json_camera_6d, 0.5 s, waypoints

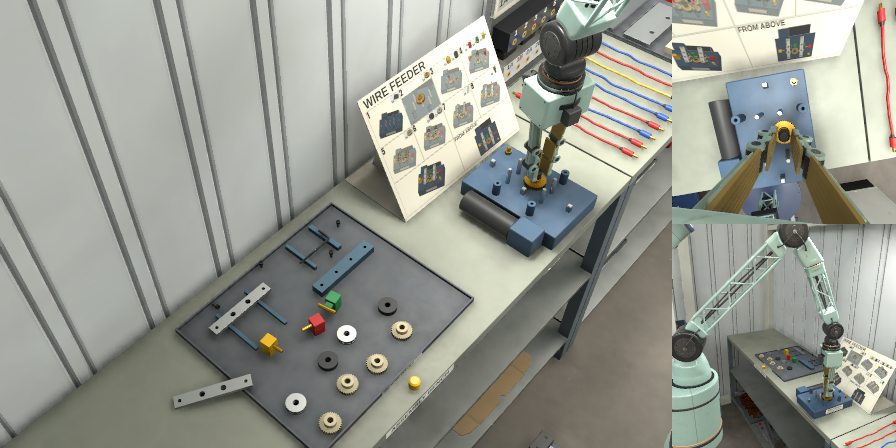R 446 -126 1707, 2 65 76, 88 -37 29, 27. Base. Camera 2099, -3 -65 -76
{"arm": {"position": [0.446, -0.126, 1.707], "rotation": [-0.468, -0.662, 0.585, 0.883, -0.369, 0.289], "gripper": 0.027}, "base": [0.000, 0.000, 0.000]}

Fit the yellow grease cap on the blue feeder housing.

{"arm": {"position": [0.425, -0.122, 1.665], "rotation": [-0.468, -0.662, 0.585, 0.884, -0.368, 0.289], "gripper": 0.034}, "base": [0.000, 0.000, 0.000]}
